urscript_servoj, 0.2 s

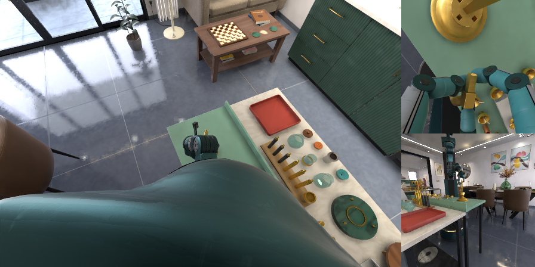R joints -16 -9 123 23 -89 121, 359 92 960, 16 -17 -97, -25 -96 13, 2, tips 0 -1 144, 11 6 150, -12 7 151. Torso joints 825. Base. Camera 91 18 1701, 44 13 -89, 28 -96 0
servoj([-0.2762, -0.1550, 2.1541, 0.4019, -1.5491, 2.1043])
rq_move(252)
set_thumb([0.000, -0.001, 0.144])
set_index([0.011, 0.006, 0.150])
set_middle([-0.012, 0.007, 0.151])
set_torso([0.825])
set_base([0.000, 0.000, 0.0000])

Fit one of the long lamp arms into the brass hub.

servoj([-0.3554, -0.1299, 2.1131, 0.3460, -1.4518, 2.2359])
rq_move(224)
set_thumb([0.000, -0.016, 0.155])
set_index([0.015, 0.010, 0.152])
set_middle([-0.018, 0.011, 0.154])
set_base([0.000, 0.000, 0.0001])
